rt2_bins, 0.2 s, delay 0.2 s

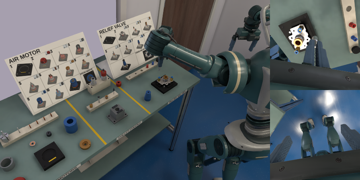R 352 -27 242, 0 0 -100, 0 -100 0, 110. L 387 409 125, 0 0 -100, 100 1 0, 5. Base. Camera -625 709 920, 71 -12 -70, -11 -99 5

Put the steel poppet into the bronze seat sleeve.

0 128 128 128 128 128 128 0 115 118 129 128 128 128 243 128 128 128
